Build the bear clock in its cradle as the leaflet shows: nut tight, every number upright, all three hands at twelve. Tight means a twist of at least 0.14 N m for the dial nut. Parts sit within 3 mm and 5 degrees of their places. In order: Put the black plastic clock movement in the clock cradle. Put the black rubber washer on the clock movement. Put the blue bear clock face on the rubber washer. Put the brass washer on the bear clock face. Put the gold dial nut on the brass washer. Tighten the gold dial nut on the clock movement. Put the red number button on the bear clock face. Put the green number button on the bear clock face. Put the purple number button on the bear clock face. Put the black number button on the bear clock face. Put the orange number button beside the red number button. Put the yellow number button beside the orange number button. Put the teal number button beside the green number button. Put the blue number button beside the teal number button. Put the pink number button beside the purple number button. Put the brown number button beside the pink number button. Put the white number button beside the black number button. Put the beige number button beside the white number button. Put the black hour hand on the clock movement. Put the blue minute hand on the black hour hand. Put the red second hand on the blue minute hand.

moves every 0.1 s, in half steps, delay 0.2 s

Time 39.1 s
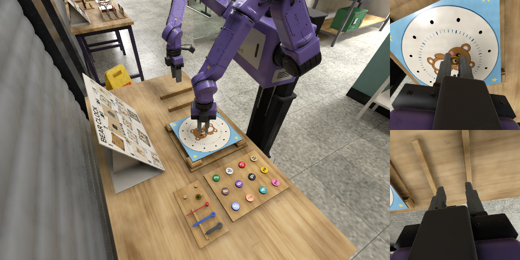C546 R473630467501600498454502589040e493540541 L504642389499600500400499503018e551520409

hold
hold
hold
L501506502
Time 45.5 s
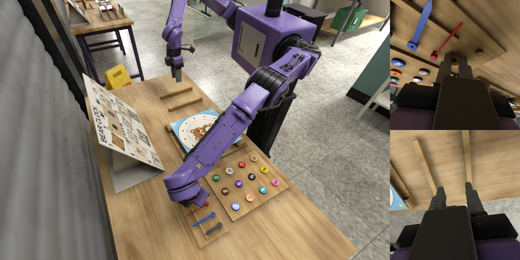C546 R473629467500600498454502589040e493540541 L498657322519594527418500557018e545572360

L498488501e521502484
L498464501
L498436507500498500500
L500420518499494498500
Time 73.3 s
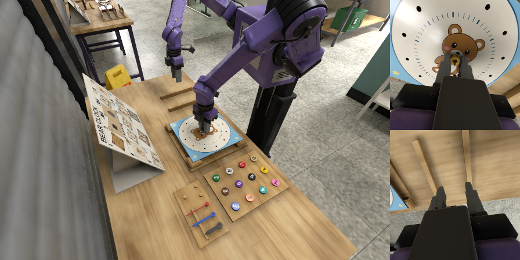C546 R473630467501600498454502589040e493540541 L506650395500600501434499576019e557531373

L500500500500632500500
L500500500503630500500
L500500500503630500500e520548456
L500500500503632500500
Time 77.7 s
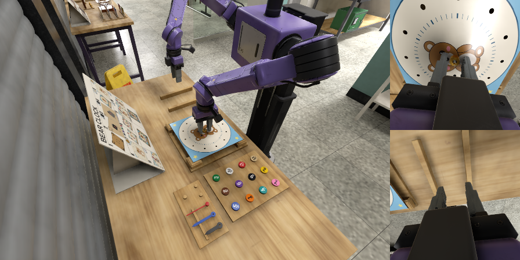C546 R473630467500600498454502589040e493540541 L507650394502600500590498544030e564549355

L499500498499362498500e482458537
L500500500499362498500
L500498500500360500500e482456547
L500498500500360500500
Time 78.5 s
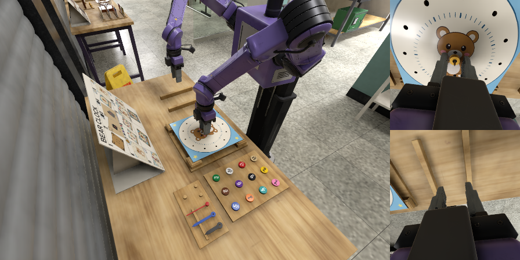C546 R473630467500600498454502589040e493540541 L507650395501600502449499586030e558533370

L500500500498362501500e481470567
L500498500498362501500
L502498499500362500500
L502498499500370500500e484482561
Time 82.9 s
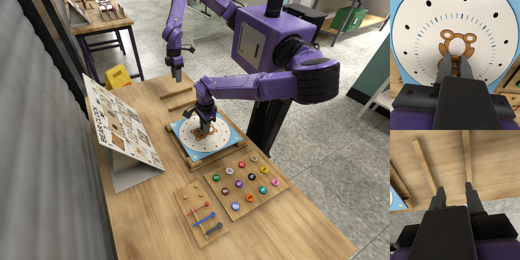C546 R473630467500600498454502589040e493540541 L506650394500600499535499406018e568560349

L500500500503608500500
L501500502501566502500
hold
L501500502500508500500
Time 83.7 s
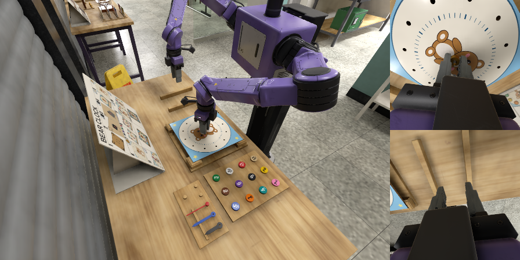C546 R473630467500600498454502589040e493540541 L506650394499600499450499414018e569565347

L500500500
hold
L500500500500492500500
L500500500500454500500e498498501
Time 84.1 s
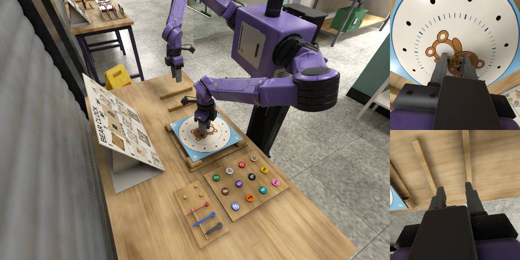C546 R473630467500600498454502589040e493540541 L506650394499600499450499414030e569565347

L500500500500410500500
L500500500500378500500
L500500500500366500500e494478508
L501498502500362500500
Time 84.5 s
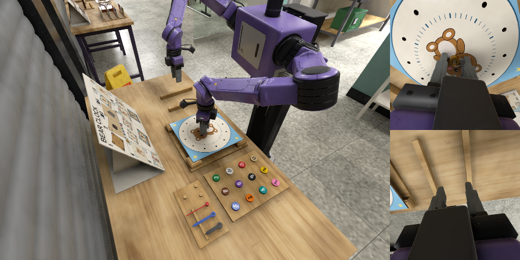C546 R473630467500600498454502589040e493540541 L506650394500600499479499402030e569564347

L501500502499362498500
L501500502499360498500e491476511
L500500500499362498500
L499498498500362500500
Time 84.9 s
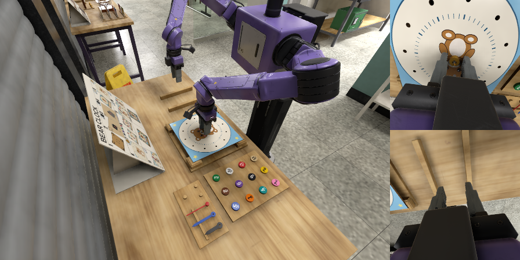C546 R473630467500600498454502589040e493540541 L507650394501600499557499418030e568560349

L499498498500362500500e490468516
L500500500499362498500
L500500500499360498500e489466520
L500500500499360498500
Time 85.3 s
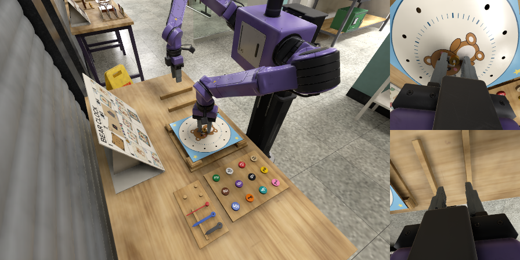C546 R473630467500600498454502589040e493540541 L507650394501600500599499485030e566555351

L500500500499362498500e488464523
L500500500499362498500
L500500500499362498500e485460529
L500500500498362501500
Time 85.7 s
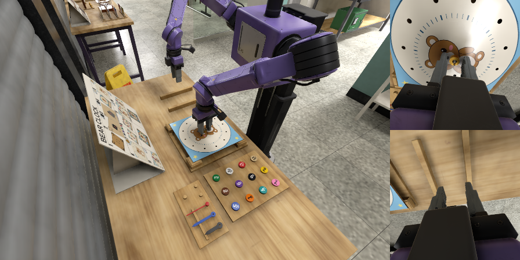C546 R473630467500600498454502589040e493540541 L507650394502600501578498563030e564549355

L500498500498362501500e486456539
L500498500500362500500
L500498500500360500500e481456548
L500498500500360500500
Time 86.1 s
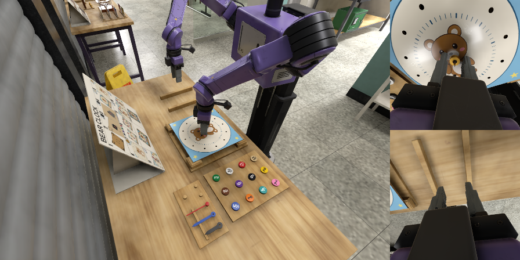C546 R473630467500600498454502589040e493540541 L507650395501600501507499600030e561541361

L500498500499362498500e477456559
L500500500499362498500
L498500501500362500500e478464564
L500500500500362500500
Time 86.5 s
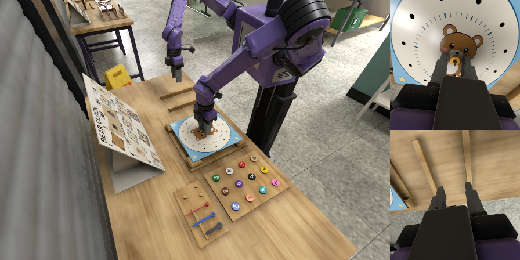C546 R473630467500600498454502589040e493540541 L506650395500600501431499573030e558533370

L500498500500362500500
L502500499499362498500e480474568
L500498500497370500500
L499500498498408501500
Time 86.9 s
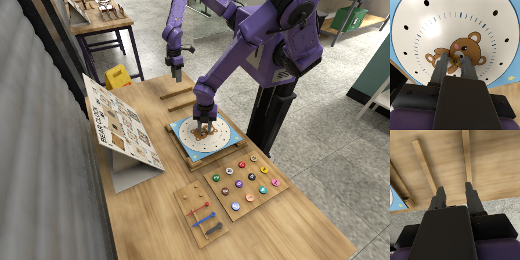C546 R473630467500600498454502589040e493540541 L506650395500600501400500509030e554527382

L500500500498452501500
hold
hold
hold
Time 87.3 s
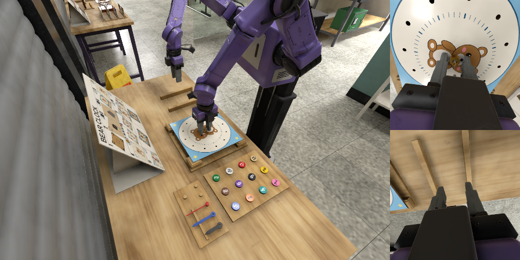C546 R473630467500600498454502589040e493540541 L506650394499600500413499450030e551524391

hold
L500498500500500500485
hold
hold
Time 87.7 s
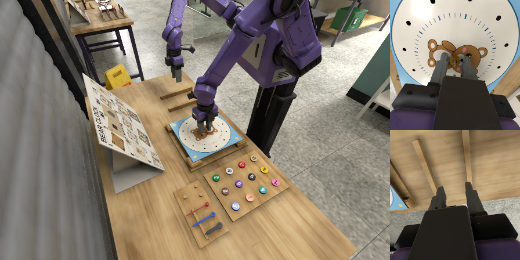C546 R473630467500600498454502589040e493540541 L506650394499600500413499450029e551524391

L500500500
L500500500500524500494
L500500500502564499500e510512460
L501500502502602499500
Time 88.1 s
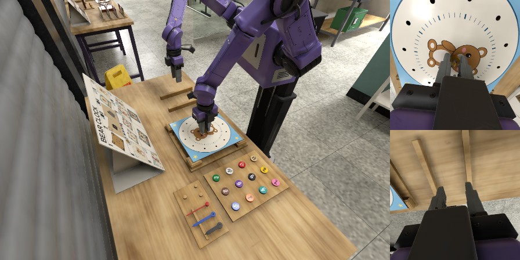C546 R473630467500600498454502589040e493540541 L506650394499600500413499450019e551524391

L501500502502622499500
L501500502503628500500e520528432
L501500502503628500500
L500500500501628502500e522536428
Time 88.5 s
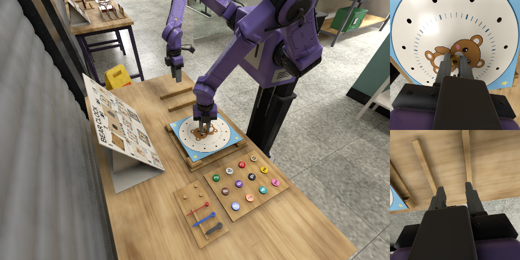C546 R473630467500600498454502589040e493540541 L506650395500600501400500506018e553526384

L500500500500628500500
L500500500500628500500e523542435
L501500502500628500500
L501500502503628500500
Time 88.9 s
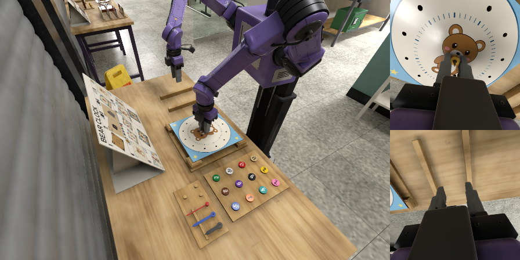C546 R473629467500600498454502589040e493540541 L506650395500600501432499573018e557531372

L501500502502628499500e519546449
L501500502502630499500
L501500502500630500500
L501500502501630502500e518544460
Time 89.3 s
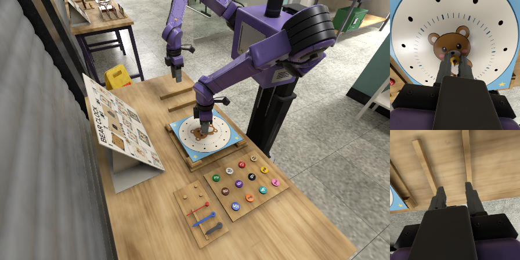C546 R473630467500600498454502589040e493540541 L507650395501600501501499600018e560539363

L500500500501630502500
L501500502503630500500e517544467
L501500502502630499500
L501500502502630499500e512540477
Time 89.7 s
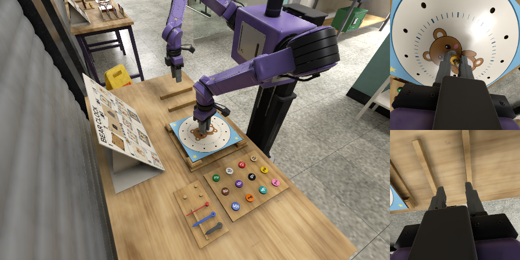C546 R473630467500600498454502589040e493540541 L507650394501600500570499571019e563546356

L503500503500630500500
L503500503500630500500
L504500502500630500500e510532484
L501500502502630499500
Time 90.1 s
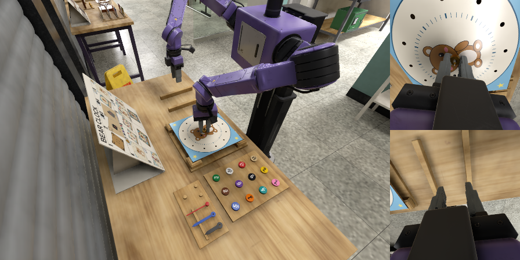C546 R473630467501600498454502589040e493540541 L507650394501600499600499502019e566553352

L501502502502630499500
L501502502500608500500
L500502500501566502500e506518492
L500500500500528500500
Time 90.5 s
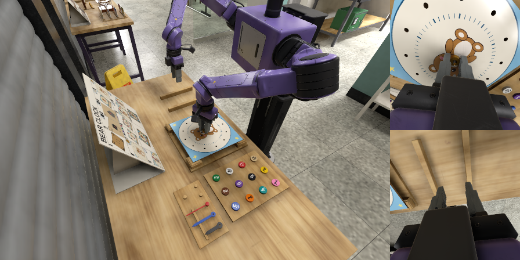C546 R473630467500600498454502589040e493540541 L507650394501600499574499433019e567558350

hold
hold
hold
L500500500500500500519
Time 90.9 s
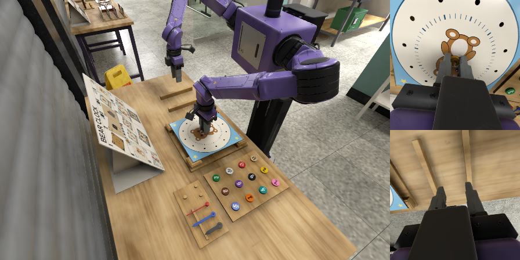C546 R473630467500600498454502589040e493540541 L507650394501600499559499419018e567560349

hold
hold
hold
L500488500
L502464499
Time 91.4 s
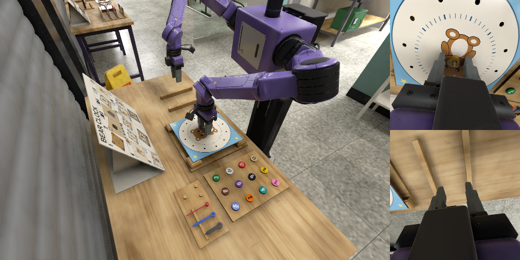C546 R473630467500600498454502589040e493540541 L507650394501600499559499419037e567560349

L508450491500488500500
L519454479500466500500
L528472468500438500500e551494485
L533486461500414500500e553498485
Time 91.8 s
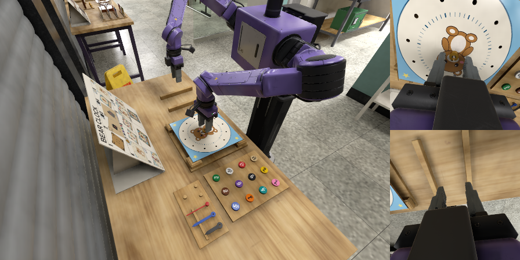C546 R473630467501600498454502589040e493540541 L507644393501600499562499421037e569558349

L534494460499398498500e552500487
L534496460499392498500
L533498461499390498500
L531498463499390498500
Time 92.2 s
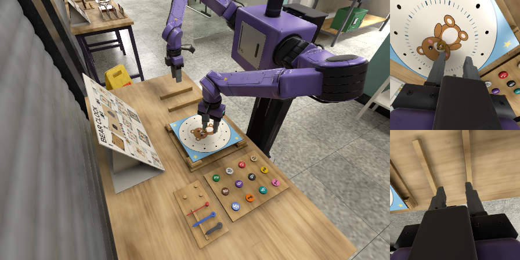C546 R473630467500600498454502589040e493540541 L512642387501600500589499454037e579557346

L532500464499390498500e549508492
L532500464499390498500
L534500463499388498500
L531500463499388498500
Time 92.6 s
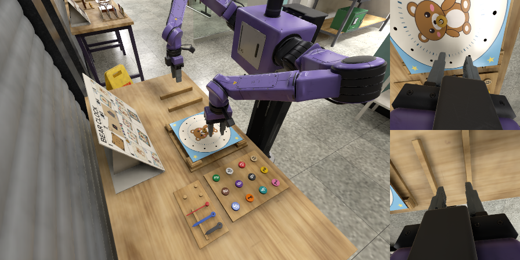C546 R473630467501600498454502589040e493540541 L519641381501600500597499525037e587557345

L531500463499388498500e553526494
L533500461499390498500e559548491
L534502463499390498500e567588489
L535502461499390498500e571616494
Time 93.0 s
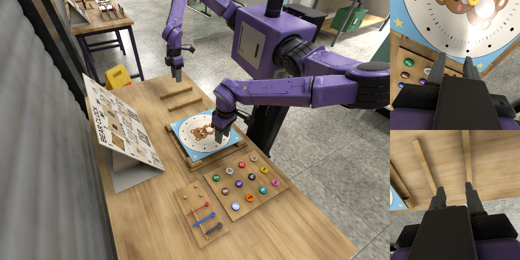C546 R473630467501600498454502589040e493540541 L524641375501600501561499579037e596560344

L535502461499390498500e564624503
L535498461499390498500e559606513
L535498461499388498500e551584519
L535502461499388498500
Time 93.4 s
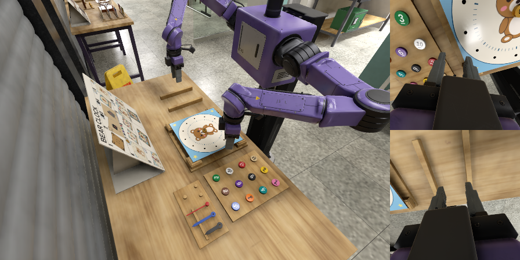C546 R473630467500600498454502589040e493540541 L530641368501600502500498600037e608578343

L534506460499388498500
L534510460499388498500
L534516463499398498500
L534528466499416498500e535536525
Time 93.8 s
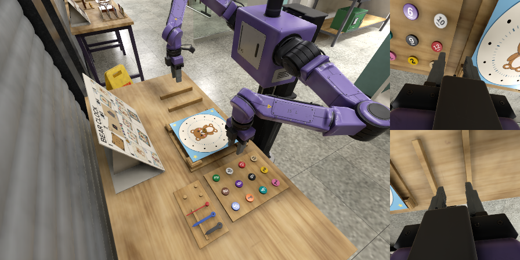C546 R473630467500600498454502589040e493540541 L534642363500600502445498584037e617592347

L529540469499442498500e531534523
L523550475499468498500e524532522
L515546484e516524515
L508530491
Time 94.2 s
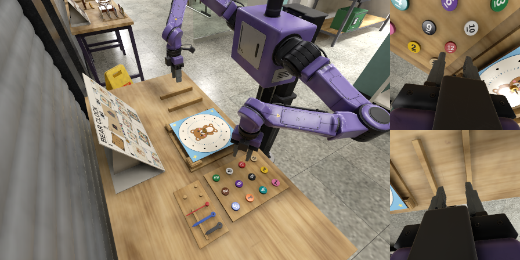C546 R473630467500600498454502589040e493540541 L540646357499600502411499545037e623598351

hold
hold
hold
L500510500
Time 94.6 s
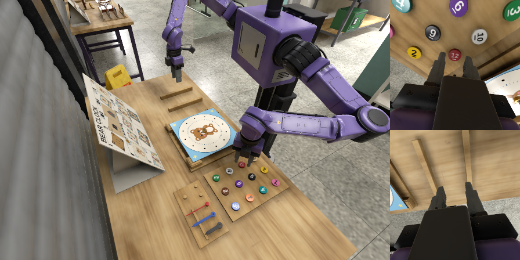C546 R473630467500600498454502589040e493540541 L542652355500600502408499539037e625601353

L500522500500498500500
L500530500
L500528500498496501500
L500520500498498501500
hold
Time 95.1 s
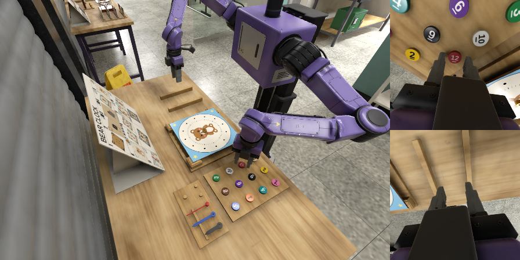C546 R473630467500600498454502589040e493540541 L542655354500600501408499539037e625601353

hold
hold
L500500500500500500484
hold
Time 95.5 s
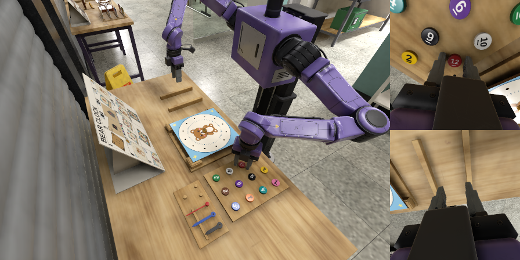C546 R473630467500600498454502589040e493540541 L542657354500600501408499538037e626602353

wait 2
L500494500
L500474500500500500490
L496452501
L482434507500504500500e479474481
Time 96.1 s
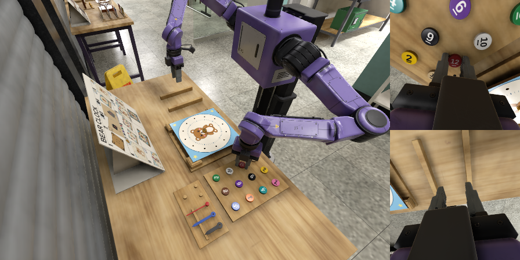C546 R473630467500600498454502589040e493540541 L542657354500600501408499538026e626602353

L463432519500508500500
L435448535500520500500
L410470549502532499500
L394488558502540499500
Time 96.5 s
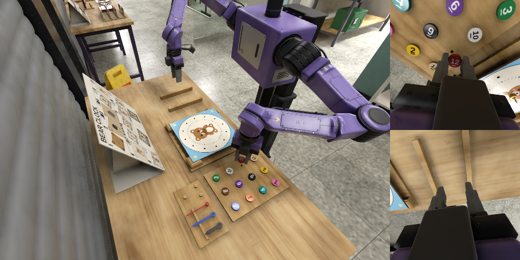C546 R473629467500600498454502589040e493540541 L539648355499600501408499540026e623598351

L385494557500542500500
L383498557500542503500e342354507
L381498558501544504500e348408523
L381500561503544503500e360444531
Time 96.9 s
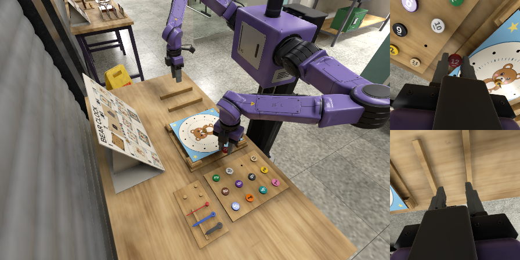C546 R473630467500600499454501589040e493540541 L523644364502600500418501557026e601570343

L381500561503544503500e367468539
L382504563503544503500
L385508560503542503500
L409520550503532503500
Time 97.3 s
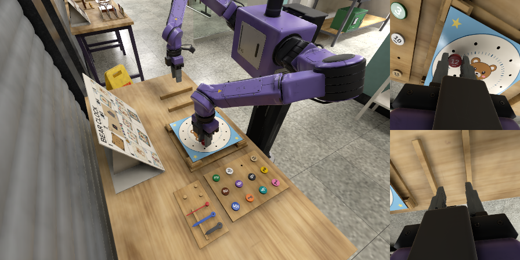C546 R473630467500600498454502589040e493540541 L503644374501600500435501576026e575556347

L436528537
L466524519
L485514507500502503500
hold
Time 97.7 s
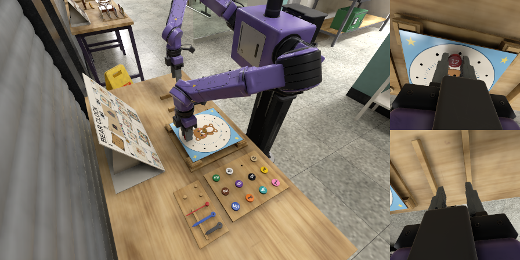C546 R473630467500600498454502589040e493540541 L487646383501600501451500587026e558556355

hold
hold
hold
L502502499
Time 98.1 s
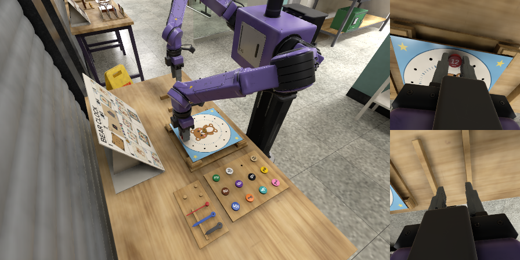C546 R473630467500600498454502589040e493540541 L485648384500600501452499588026e556557356

L504504499
L503508500
L503512500
L500516500
L500518500
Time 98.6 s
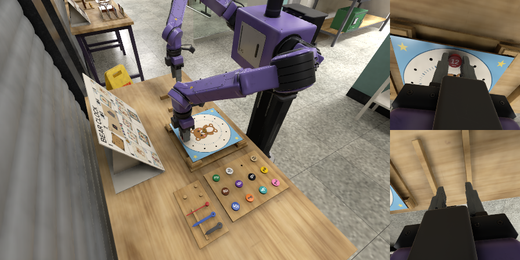C546 R473630467500600498454502589040e493540541 L485648383500600501452499588026e556557356

L500514500e497512497
hold
L500506500
L500502500
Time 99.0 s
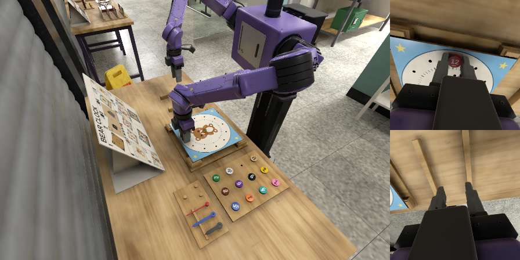C546 R473629467500600498454502589040e493540541 L485650384500600501452499588026e555558356

hold
hold
hold
L500502500500500500514
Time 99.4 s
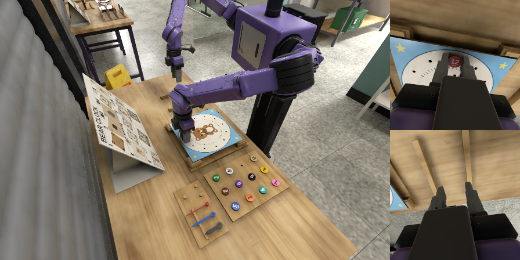C546 R473630467500600498454502589040e493540541 L485650384500600501452499588026e556559355

L500502500500500500511
hold
hold
L500486500
L500462500
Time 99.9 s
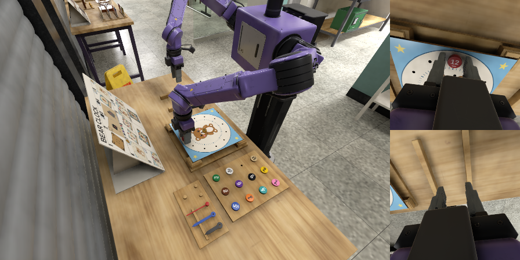C546 R473630467500600498454502589040e493540541 L485651384500600501452499588037e555559355

L510450484500504500500
L527454461502510499500
L546472431502516499500e569508461
L560490411502524499500e584522454
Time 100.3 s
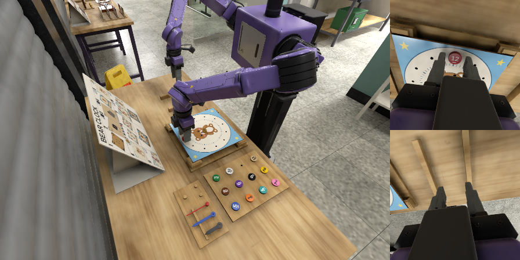C546 R473630467500600498454502589040e493540541 L485646383500600501453499588037e557556355

R502500499501500502500 L567502400500528500500e593532454
L572506397499532498500e595536460
R500500500 L575506398499532498500
L576508395499532498500
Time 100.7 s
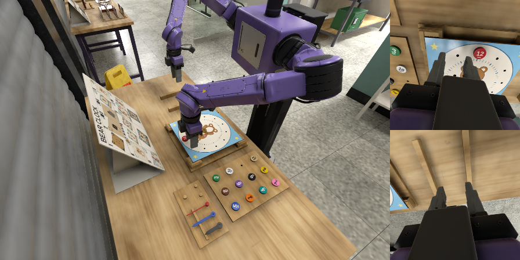C546 R473630467500600498454502589040e493540541 L494643370500600502464498593037e570559348

L572516397499532498500
L568526401499530498500
L554536419499522498500
L538544443
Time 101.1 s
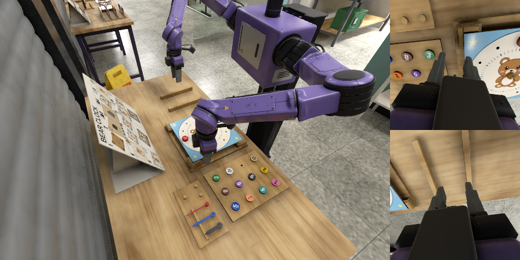C546 R473630467500600499454501589040e493540541 L506644354500600501480499598037e587566343

L521538469
L511524488500502500500
hold
hold
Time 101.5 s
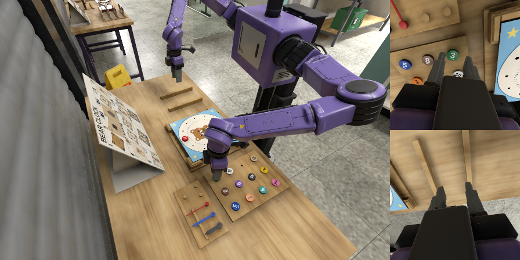C546 R473630467500600499454501589040e493540541 L515651341501600501492499600037e594571342

hold
L500500500
L500502500
L500510500
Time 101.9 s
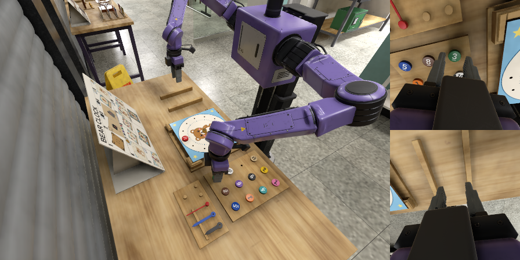C546 R473630467500600499454501589040e493540541 L515652340501600501492499600037e595571342

L503520500
L503526500
L503526500
L501518502
